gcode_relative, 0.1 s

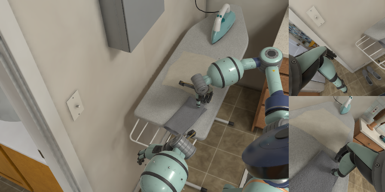R 425 -415 907, 1 15 -99, -8 -99 -15, 32, tips 15 23 124, 21 71 125, 4 70 125, -12 71 121. L 427 52 1061, 0 0 -100, -100 0 0, 96, tips 15 12 123, 21 -106 124, 4 -106 125, -13 -107 122. Camera 117 577 2097, 36 -57 -74, -89 -45 -8

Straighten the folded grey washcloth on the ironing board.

T1 G91 G1 X0.0 Y-0.1 Z-0.5
